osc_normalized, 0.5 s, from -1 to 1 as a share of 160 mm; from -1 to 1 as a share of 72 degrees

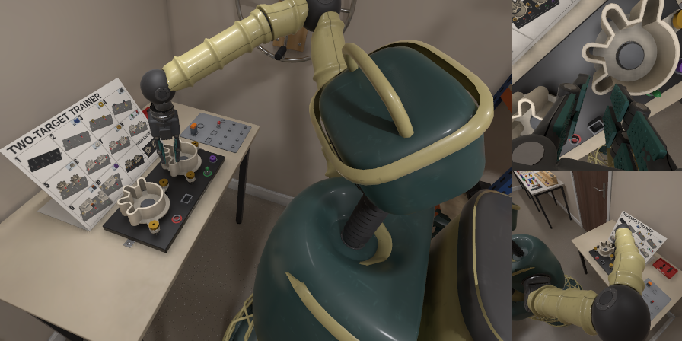R 623 -117 143, 0 1 -100, -67 -74 -1, 30. Base. Camera 101 324 737, 31 -64 -70, -85 -51 9

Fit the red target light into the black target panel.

[0.141, -0.675, 0.006, 0.001, 0.001, 0.245, 0.47, 0.000, 0.000, 0.000]
